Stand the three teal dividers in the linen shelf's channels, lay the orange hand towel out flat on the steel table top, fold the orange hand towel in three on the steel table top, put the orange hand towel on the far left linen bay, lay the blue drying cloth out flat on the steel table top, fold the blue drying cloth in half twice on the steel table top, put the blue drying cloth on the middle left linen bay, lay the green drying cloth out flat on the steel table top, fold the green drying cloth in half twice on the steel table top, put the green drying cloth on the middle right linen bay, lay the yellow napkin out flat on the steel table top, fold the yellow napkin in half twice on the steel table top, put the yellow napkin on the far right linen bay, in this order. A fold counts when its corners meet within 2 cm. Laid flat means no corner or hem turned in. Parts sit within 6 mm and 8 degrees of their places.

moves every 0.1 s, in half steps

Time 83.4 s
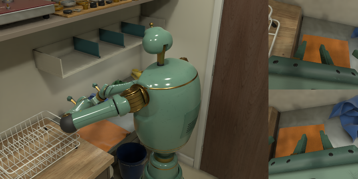C529 R421741638439571535550500587040e516709657 L396741605448571547567500575040e421684509

R500516500e494538501 L502518500e499546494
L502504500e501524496
hold
hold
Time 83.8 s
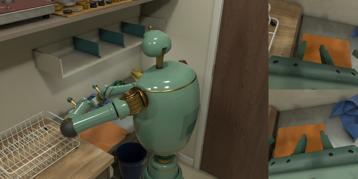C529 R421742638438571535550500587040e515714657 L397742605447571547567500575040e421690508

hold
hold
R502500500 L500500500e497492503
Le491474506
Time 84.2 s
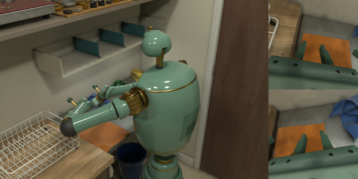C529 R421743637439571535550500587040e515714657 L397743605447571547567500575040e421690508

Le488460509
L500498500e489456513
Le489458515
Le490456517
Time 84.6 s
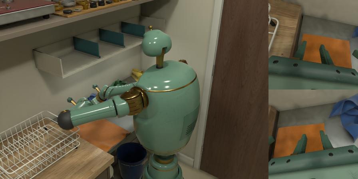C529 R421742638439571535550500587040e516714657 L396742605447571547567500575040e419681511

Le490456519
Le494464516
hold
hold
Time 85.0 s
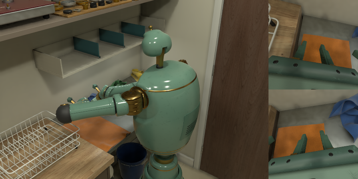C529 R422742638439571535550500587040e516714657 L396742605447571547567500575040e417674513

hold
hold
R493508506 L493508506
R485518514 L484518510
R476528521502500500500 L474530519
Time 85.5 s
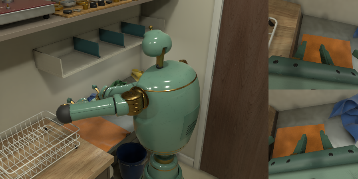C529 R420745639439571535550500587040e515713657 L395745606447571547567500575040e417675515

R470536526 L467538523
R466540529 L465542525
R466542529 L466540527500500502500
R472538526 L469538524
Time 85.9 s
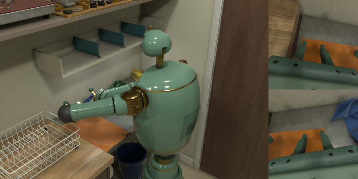C529 R412753645439571536550499587040e512711655 L387754612447571547567500575040e417679523

R477530522500500502500 L474534519
R483524515 L481526513
R488518509 L488520509
R493514506 L493514504
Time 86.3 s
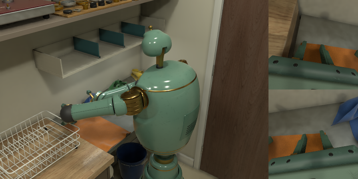C529 R408759649439570536550499587040e510710652 L382760615447571547566500575040e418683528

R497512503 L497512503
R499510502 L498510500
R498508500 L498508500
R498506500 L498508500
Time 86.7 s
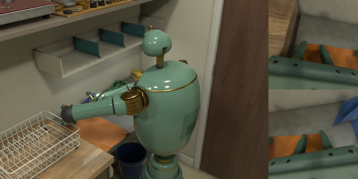C529 R407761649438570536550500587040e509710651 L382762616447570547567500575040e418684529

R498506500 L498508500
hold
L498508500
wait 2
R497506503 L496508501
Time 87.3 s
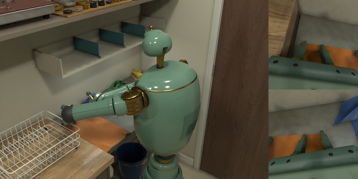C529 R407762649438570536550500587040e509710651 L381762616447570548567500575040e418685529

R493506506 L493508504
R491506506 L491508504
R493506506 L493508504
R493506506 L493506504
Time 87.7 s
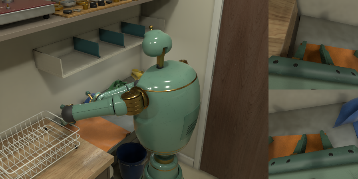C529 R406762650438570536550500587040e508709650 L380762617447570548567500575040e418685530

R494506508 L493506506
R494506508 L491508506
R494506508 L493506504
L494506501
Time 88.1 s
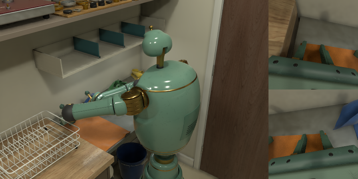C529 R405762651438570536550500587040e507708649 L379762618447570547567500575040e418685531

hold
R499506502
hold
R499504502
R499498502 L500500500
R499492502 L500492500
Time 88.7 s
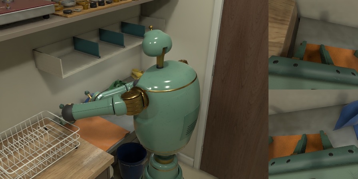C529 R404762651438570536550500587040e507708649 L379762618447570547567500575040e418684531

R499486502 L500488500
R500482500 L502484500
R502488500 L501488498
hold
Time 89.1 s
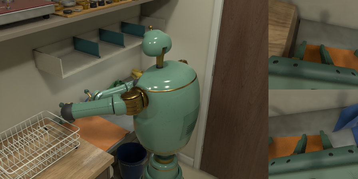C529 R404759651439570536550500587040e507707650 L379759618447570547567500575040e418683531

L500500500
hold
R502500500500500500495 L500500500500502500494
R501504506 L495504497
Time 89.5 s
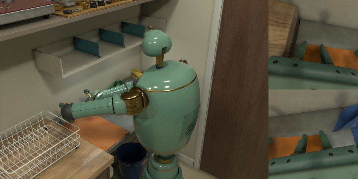C529 R404759652439570536550500587035e507707650 L378759618447571547567500574034e418683531

R501508512500500500497 L488508495
R501510512 L491510496
R501508506 L496510499
R502508501 L500508500
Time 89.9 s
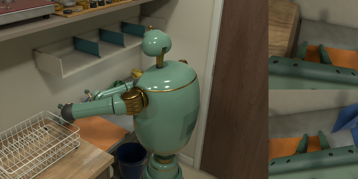C529 R404761654439570536550500587032e507707650 L377761617447571547567500574034e418684531

R504508499 L500506500500500500497
hold
hold
hold
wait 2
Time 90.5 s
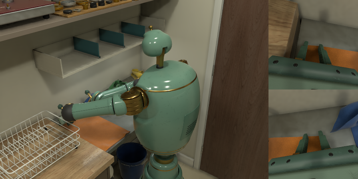C529 R404762654438570536550500587032e507708650 L377762617447570548567500574031e418684531

R500502500500500500493 L502504501500498500494
R498502499500500500490 L502506501500498500490
R497502497 L502506501
R498502499500500498492 L502504501498500499491
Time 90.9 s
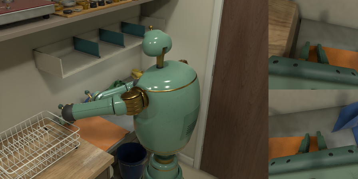C529 R404762653438570536550500587014e507707649 L377762618447570548567500575016e418684531

R498502499 L505506503
R497502497500500500495 L503506503498500500494
L505506503
R497502497500500500497 L505504503500500498497
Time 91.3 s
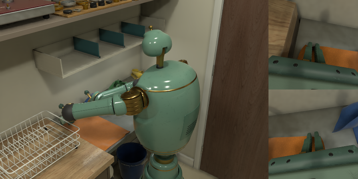C529 R404762653438570536550500587004e506707649 L377762618446570547567501575004e418684532

R497502495
R497502495500500498495 L503504503500500500495
L503504503
R500502498500500500500 L503504503
